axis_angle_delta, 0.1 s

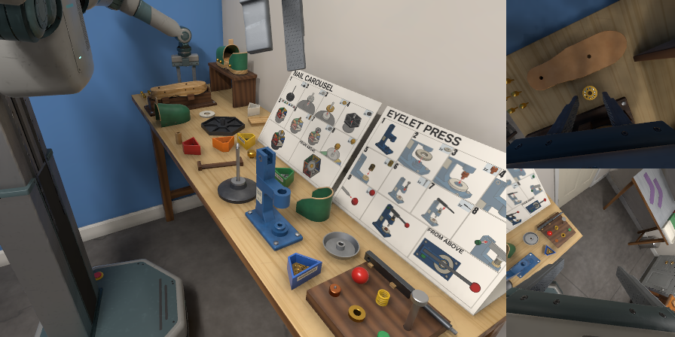R 457 -555 492, 0 -42 -91, -57 -74 35, 128. L 409 757 49, 0 0 -100, 100 0 0, 58. Base. Camera 331 -933 574, 21 83 -52, 97 -24 1

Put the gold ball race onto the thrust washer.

right position: 0.0 0.0 0.0
left position: -0.1 0.2 -1.9
base: 0.0 0.0 0.0
